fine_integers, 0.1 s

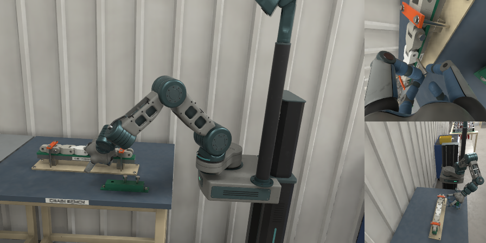R 610 60 92, 35 -70 -63, 40 71 -57, 26, tips 0 -22 128, 16 0 157, 0 23 128, -15 0 157. Base. Camera 302 1239 636, -3 -96 -29, -100 1 6
61008,5969,9205,3461,24352,-9724,2559,0,-2189,12762,1554,0,15665,0,2270,12758,-1521,0,15654,0,0,0

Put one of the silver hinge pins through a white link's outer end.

61117,5794,8923,2972,24378,-9971,2577,0,-2251,12727,420,0,15116,0,2343,12717,-370,0,15086,5,1,2
